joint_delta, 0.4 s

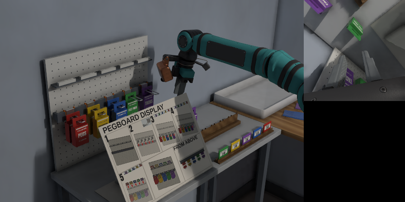R joints -5 8 82 6 81 -67, 767 82 1049, 15 12 -98, -94 33 -10, 30. Camera -416 1041 1672, 75 -53 -40, -57 -82 0

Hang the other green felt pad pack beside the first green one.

R492523492466549324500
